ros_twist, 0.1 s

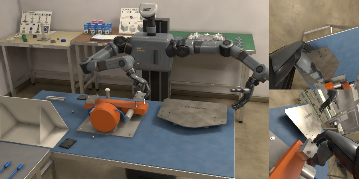R 497 38 154, 33 1 -94, -2 100 1, 54, tips 16 8 124, 26 78 125, 6 78 124, -13 42 57. L 437 580 160, 41 -88 -26, 11 -24 97, 96, tips 17 13 122, 29 -106 123, 6 -107 125, -18 -107 121. Base. Camera 2174 516 990, -87 -27 -41, -28 96 -3

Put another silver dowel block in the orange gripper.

right_twist: {linear: {x: 0.002, y: 0.001, z: -0.027}, angular: {x: 0.00, y: 0.00, z: 0.00}}
right_gripper: {position: 0.039}
right_thumb: {thumb_x: 0.000, thumb_y: 0.000, thumb_z: 0.000}
right_index: {index_x: 0.000, index_y: 0.000, index_z: 0.000}
right_middle: {middle_x: 0.000, middle_y: 0.000, middle_z: 0.000}
right_ring: {ring_x: 0.000, ring_y: 0.000, ring_z: 0.000}
left_twist: {linear: {x: 0.000, y: 0.000, z: 0.000}, angular: {x: 0.00, y: 0.00, z: 0.00}}
left_gripper: {position: 0.096}
left_thumb: {thumb_x: 0.000, thumb_y: 0.000, thumb_z: 0.000}
left_index: {index_x: 0.000, index_y: 0.000, index_z: 0.000}
left_middle: {middle_x: 0.000, middle_y: 0.000, middle_z: 0.000}
left_ring: {ring_x: 0.000, ring_y: 0.000, ring_z: 0.000}
cmd_vel: {linear: {x: 0.000, y: 0.000}, angular: {z: 0.00}}
